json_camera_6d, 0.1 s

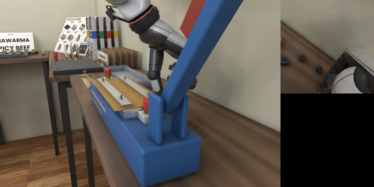R 76 15 528, 0 95 30, 93 -12 35, 6, tips 22 48 177, 22 85 178, 9 64 89, -14 60 80, -31 59 72. Base. Camera 205, 0 -95 -31
{"arm": {"position": [0.076, 0.015, 0.528], "rotation": [-0.373, -0.281, 0.884, 0.928, -0.117, 0.354], "gripper": 0.006, "thumb": [0.022, 0.048, 0.177], "index": [0.022, 0.085, 0.178], "middle": [0.009, 0.064, 0.089], "ring": [-0.014, 0.060, 0.080], "little": [-0.031, 0.059, 0.072]}, "base": [0.000, 0.000, 0.000]}

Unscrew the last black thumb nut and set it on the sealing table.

{"arm": {"position": [0.077, 0.017, 0.529], "rotation": [-0.373, -0.281, 0.884, 0.928, -0.117, 0.354], "gripper": 0.000, "thumb": [0.022, 0.056, 0.174], "index": [0.024, 0.074, 0.175], "middle": [0.009, 0.064, 0.089], "ring": [-0.015, 0.060, 0.080], "little": [-0.031, 0.059, 0.072]}, "base": [0.000, 0.000, 0.000]}
